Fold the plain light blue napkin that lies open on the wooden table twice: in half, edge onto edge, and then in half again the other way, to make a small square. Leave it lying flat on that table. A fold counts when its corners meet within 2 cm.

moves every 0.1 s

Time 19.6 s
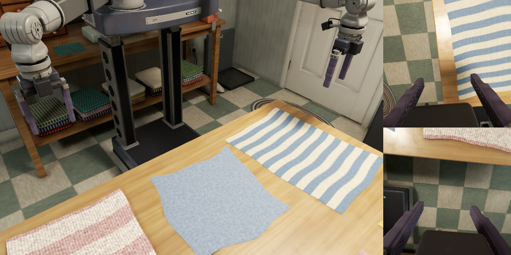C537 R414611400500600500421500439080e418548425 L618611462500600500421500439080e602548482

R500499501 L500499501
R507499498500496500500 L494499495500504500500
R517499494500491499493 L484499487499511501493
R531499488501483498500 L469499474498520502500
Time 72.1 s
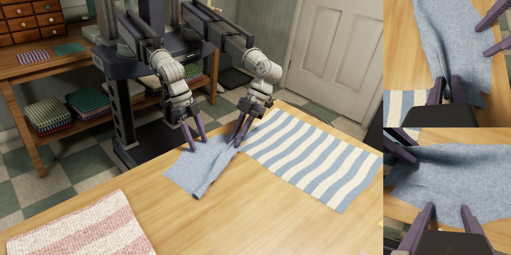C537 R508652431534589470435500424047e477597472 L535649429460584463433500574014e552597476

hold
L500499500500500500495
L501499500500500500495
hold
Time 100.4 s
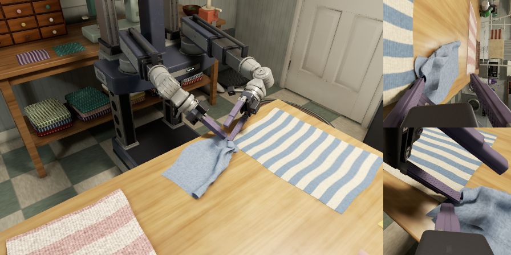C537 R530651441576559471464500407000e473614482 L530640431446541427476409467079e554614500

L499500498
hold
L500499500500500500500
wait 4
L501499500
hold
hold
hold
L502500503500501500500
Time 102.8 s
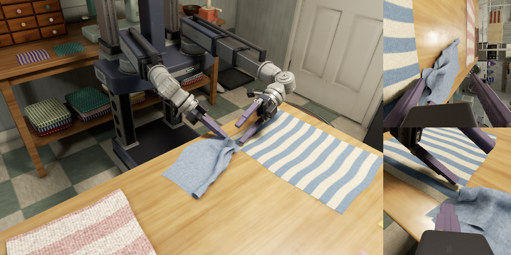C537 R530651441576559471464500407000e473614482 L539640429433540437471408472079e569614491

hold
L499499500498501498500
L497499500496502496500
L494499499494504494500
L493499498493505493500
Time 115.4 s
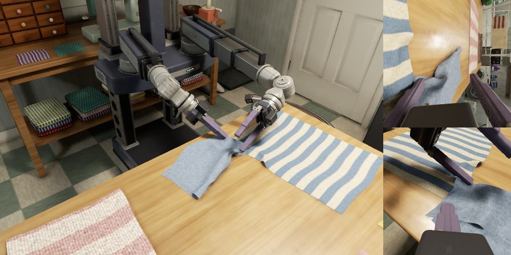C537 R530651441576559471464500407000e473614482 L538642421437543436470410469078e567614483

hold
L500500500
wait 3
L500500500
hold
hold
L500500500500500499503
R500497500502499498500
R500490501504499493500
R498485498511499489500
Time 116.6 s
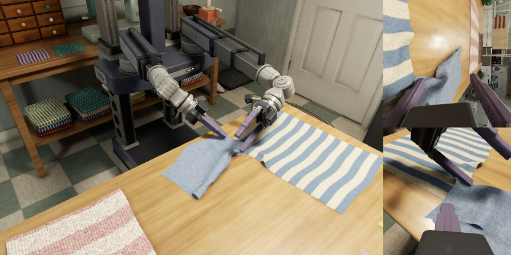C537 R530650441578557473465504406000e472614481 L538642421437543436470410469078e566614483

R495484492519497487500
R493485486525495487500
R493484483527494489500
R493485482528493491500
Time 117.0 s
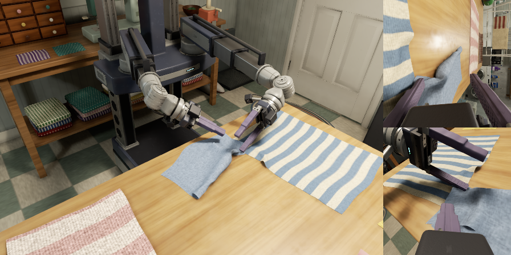C537 R528644437588547493473537411000e466614465 L538642421437543436470410469078e566614483

R493486480527493494500
R493490478526492498500
R496496478523491502500
R499500476521490505500
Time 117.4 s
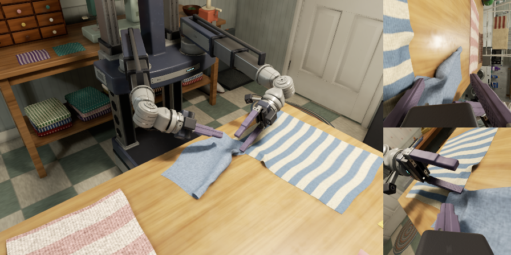C537 R525640429589541518484567427000e464614442 L538642421437543436470410469078e566614483

R500502476519490507500
R501502475518490508500
R503501476517490509500
R505505477515491511500
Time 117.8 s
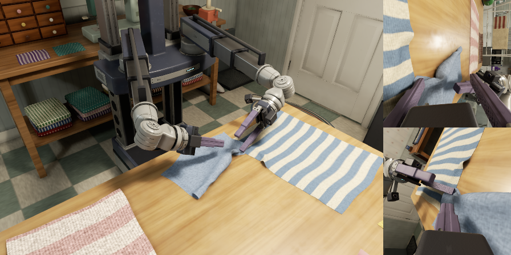C537 R525641419581543541485582444000e469614418 L538642421437543436470410469078e566614483

R507513479512492516500
R507520485506494517500
R505523492499496515500
R501519498496498511500
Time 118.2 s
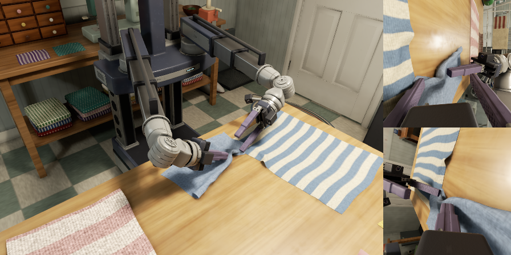C537 R527648413567553552473583451000e479614405 L538642421437543436470410469078e566614483

R500511500
hold
R500500500499501500500
R501500500
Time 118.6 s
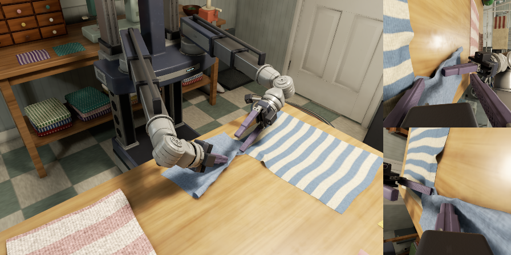C537 R527651413564558551469580449000e481614405 L538642421437543436470410469078e566614483

hold
hold
hold
R497499496
R494499492499500499500
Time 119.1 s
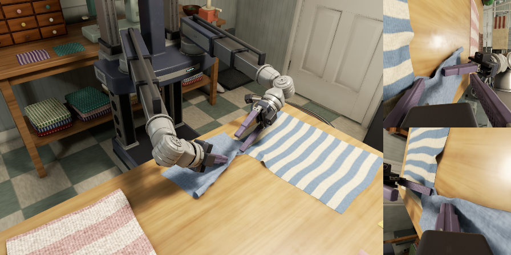C537 R527651413564558550469580448000e480614405 L538642421437543436470410469078e566614483

R490499486499501499500
R488499482499502499500
R486499479
R486499478499502500500
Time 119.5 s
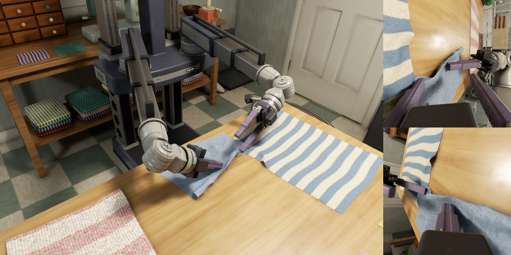C537 R522651406566557548469580448000e476614400 L538642421437543436470410469078e566614483

R487499478499503500500
R486499479
R485499479500503500500
R486499479499502500500
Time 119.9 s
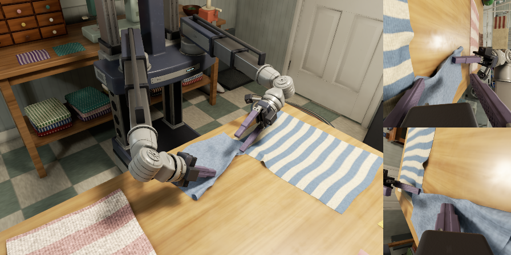C537 R517651397568557546467579449000e470614393 L538642421437543436470410469078e566614483

R486499479499503499500
R485499479
R485499480499502500500
R485500480499502500500
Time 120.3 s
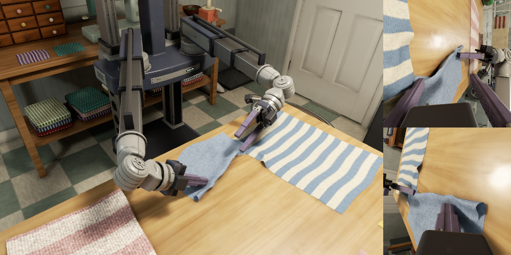C537 R511650389570557543467579449000e464614387 L538642421437543436470410469078e566614483

R485500481499502500500
R485499480499502500500
R485499480499502499500
R485498481500502499500
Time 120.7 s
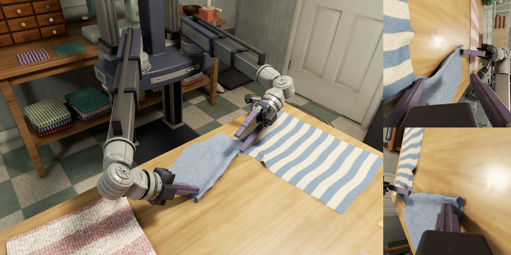C537 R504650381571557540466579449000e457614381 L538642421437543436470410469078e566614483

R488497485
R491497488501501499500
R495497494
hold
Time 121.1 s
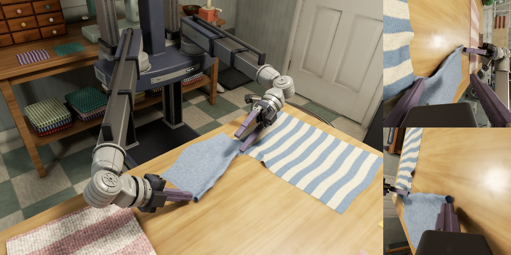C537 R500650376573556540466580450000e453614376 L538642421437543436470410469078e566614483

hold
hold
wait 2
R501496500e500496500 L500497500e500496499
R501489500e500490500 L500490500e500490499
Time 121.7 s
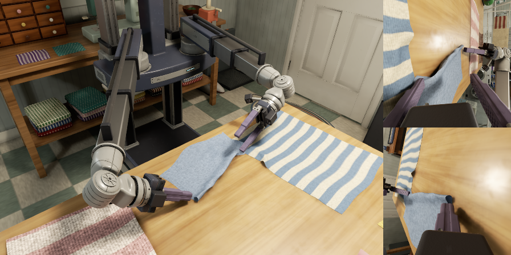C537 R500649376573556540466580450000e453614376 L538642421437543436469410469079e566614483

R501481500e500482500 L500481500e500482499
R500473501e499477500 L500473501e501477500
R500467501e498475499 L500467501e501475501
R500466501e497475499 L501467501e502475501
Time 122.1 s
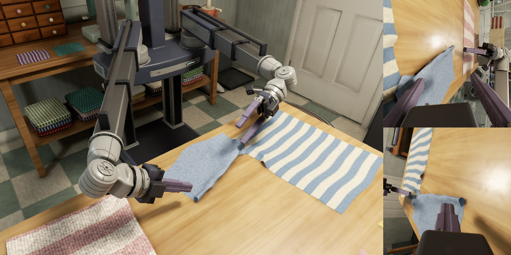C537 R500639376573555540467580451000e453606376 L538631420437542435470409470080e566606483

R500470501e498476500 L501470501e501476501
R500471501e499476500 L500472501e501476500
R500471501e499476500 L500472501e500476500
R500471501e500476500 L500471501e500476500
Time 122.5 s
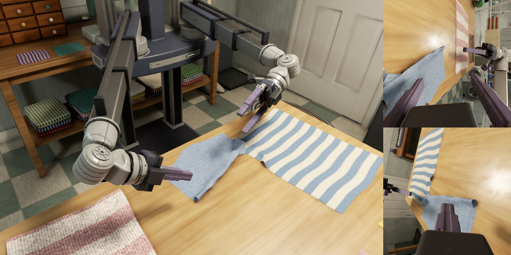C537 R500629376574554540467581451000e453596376 L538621420437542435470409470080e567596483

R500472501e500476500 L500471501e501476500
R500472501e500476500 L500472501e500476500
R501473501e500476501 L500473501e500476500
R501477501e502476501 L500478501e499476499
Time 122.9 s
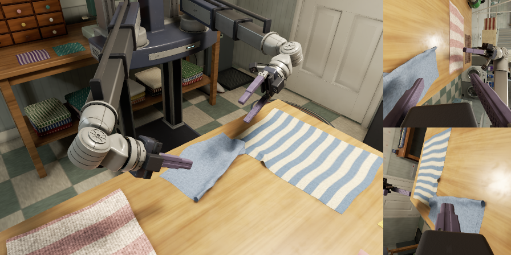C537 R500619376573555540467580450000e453586376 L538612420437543435470410470080e566586483

R500484501e501483501 L500485501e500483499
R500493501 L500493501
hold
hold
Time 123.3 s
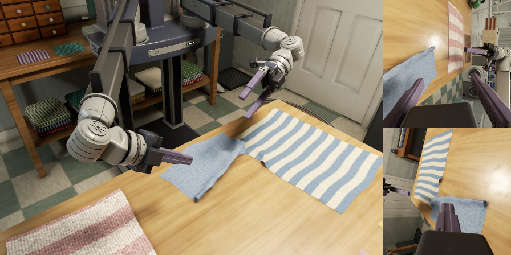C537 R500617376573556540466580450000e453582376 L538609420437544436469410469080e566582483

hold
R501506509497500503510 L498509499505500498497
R502515518493501507513 L495521496510501494491
R505525531488501512500 L491535492517502490500
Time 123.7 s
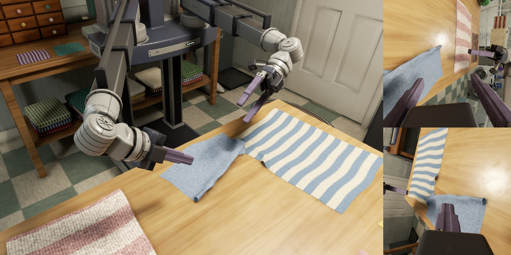C537 R501620379570560537463576447000e455582381 L537613419439550439466413463080e565582481

R505531537485502515521 L489542490522503487486
R506532541483501517500 L488544489525503485500
R505530541483501517519 L488541489525502485495
R506526540484501517500 L488535489524502485500
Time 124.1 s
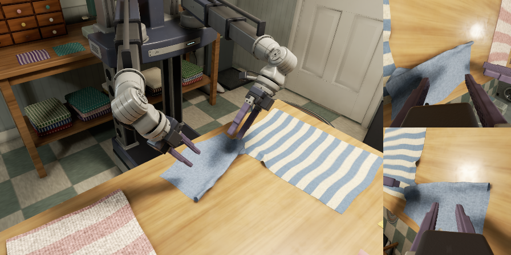C537 R503634396553582519446551433029e464582405 L532631414451579464448440439061e556582463

R505522539484501517509 L488530489524502485495
R505518538484501516500 L489524490523502486500
R505515538484501516507 L489519490523502486494
R505511537485502516500 L490513490523502486500
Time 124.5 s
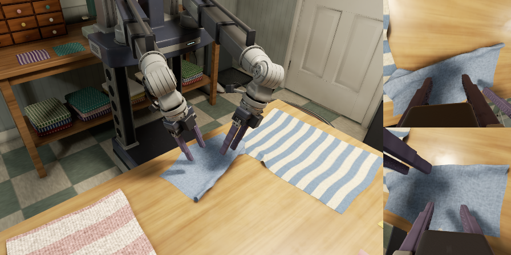C537 R505640408536593502437526426044e476582431 L528640411465593489439468428050e544582442

R505508536486501515504 L489509490522502487500
R504504529488501512500 L491503492518502489500
R503501522491500509500 L493500495513502492500
R502499512495500505500 L497498498507501495500
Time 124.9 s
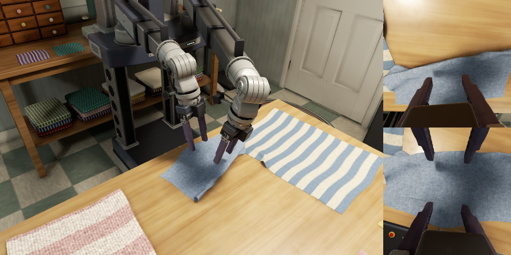C537 R507643421519597485434501425048e485582452 L524643407481597515434498425050e533582423

L499499500503500498497
L500499501500500500497
L500499500500500501497
hold
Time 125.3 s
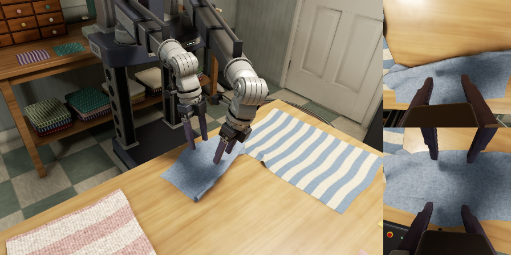C537 R507643421518597485434500425048e486582454 L524643407481597516434500425047e532582422

L501499500500500500500
hold
L500499501
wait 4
R498497504498500498500 L495497506502499503504
R497495507496499495500 L489495512504499505510
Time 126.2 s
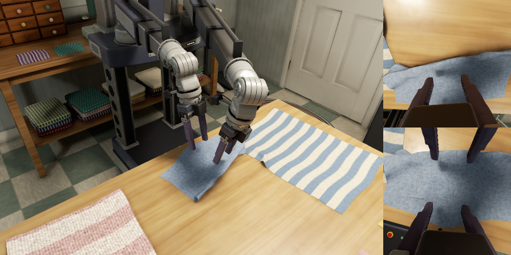C537 R507643421518597485434500425048e485582454 L524643407481597516434500425047e532582422

R494492511493499492500 L482491519507498508500
R493489513491498489500 L476488523509498511513
R493488513491498490500 L478487521509498510500
R495490509493499492500 L484489516507499508500
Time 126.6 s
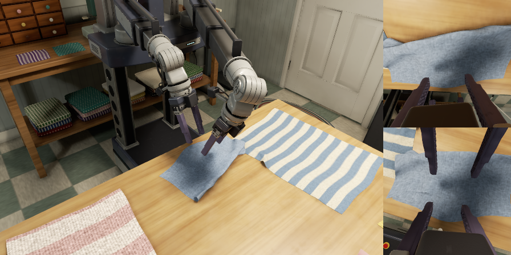C537 R505639426531592475436500423048e476582465 L515639415468591526436500423060e531582423

R498494505 L491493509
R499497502
L500498501500500501500
hold
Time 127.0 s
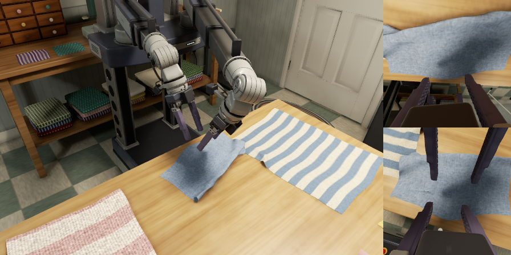C537 R504638427534590472436500423048e474582468 L513638417465589529436500423060e531582424

hold
R500501501 L500501501
R500508501e500509501 L500508501e499509500
R500517501e500517500 L500517501e499517500
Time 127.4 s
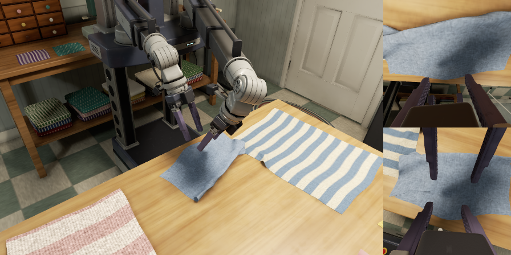C537 R504639427534590472436500423048e474583468 L513639417464589529436500423060e532583424

R501524501e501523500 L500524500e498523501
R501525500e501525500 L500526500e499525500
R500521500e499523501 L500522501e500523500
R500513501e499515501 L501514501e500515500
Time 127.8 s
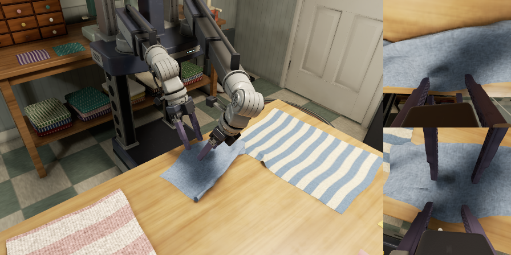C537 R504649427534590472436500423048e474592468 L513648417465589529436500423060e531592424

hold
hold
L500498501
hold
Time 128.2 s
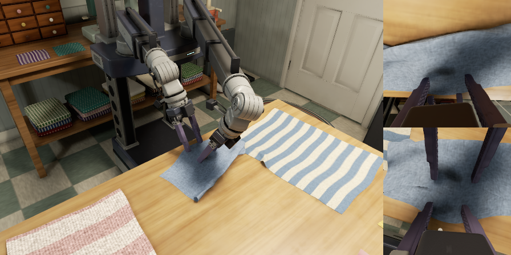C537 R504650427534590472436500423048e474594468 L513650417464589529436500423060e532594424

R500499500
hold
hold
R500500501 L500500501
R500501501 L500501501
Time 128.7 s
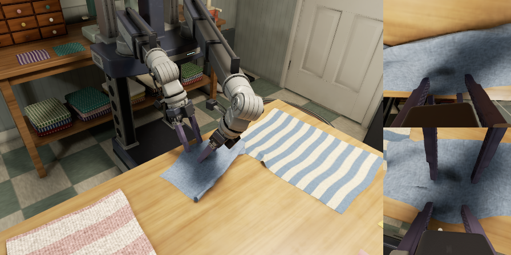C537 R504650427534590472436500423048e474594468 L513650417464589529436500423060e532594424

R500502501 L500502501
R500502501 L501503500
R500503501 L501503500
R500503501 L500504501
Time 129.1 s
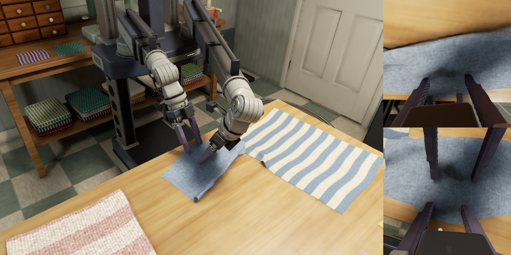C537 R504652427534590472436500423048e474595468 L513651417464589529436500423060e532595424

R500503501 L500504501
R500503501 L500504501
R500499500e500499500 L500498500e500499500
hold
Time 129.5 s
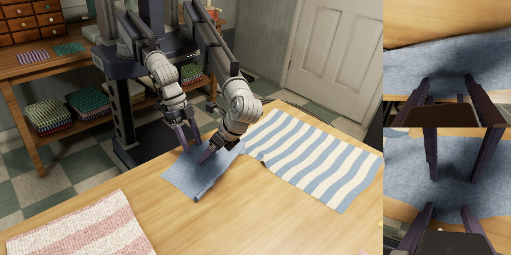C537 R504652427534589471436500423048e473597468 L513652417464589529436500423060e532597424

R501499500
L500499501
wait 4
L501500501
hold
hold
L501500501499500499500
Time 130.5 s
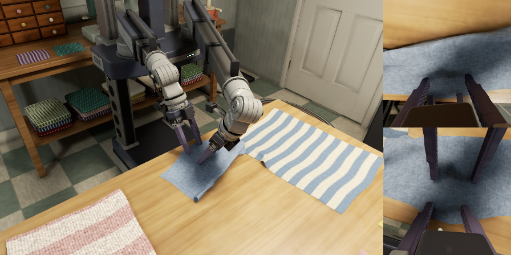C537 R504652427534590472436500423048e474596468 L513652417464589529436500423060e532596424

R500500501
hold
L500499500
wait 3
R501500501501500501500
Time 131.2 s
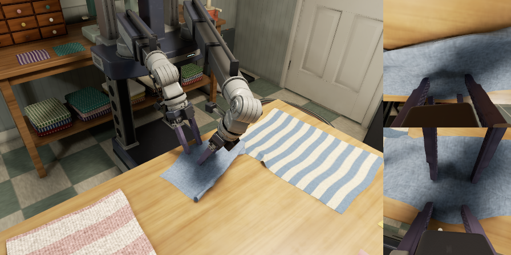C537 R504652427534590472436500423048e474596468 L513652417465589528436500423060e531596424

hold
hold
L501500500
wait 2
L500500500
L500500500499500499500
hold
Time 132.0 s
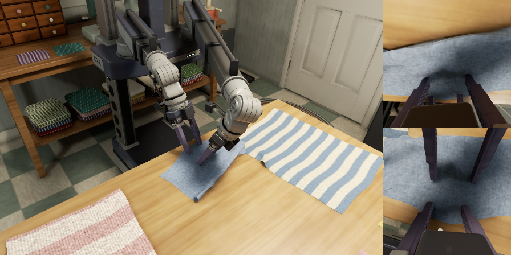C537 R504652427534590472436500423048e474596468 L513652417466590528437500423060e531596424

hold
hold
hold
hold
hold
L500500500
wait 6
L499500502
L498500503
